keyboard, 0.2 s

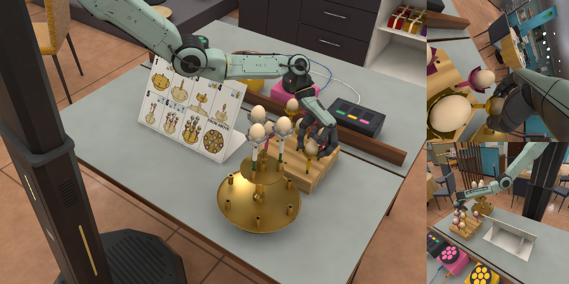R 317 889 988, -23 89 -39, 86 0 -51, 52, tips 20 19 148, 31 87 150, 8 91 149, -13 49 73. Base. Camera 1060, 0 66 75, 100 0 0

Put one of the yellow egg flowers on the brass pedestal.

> r1 x15 ring 0 1 -2
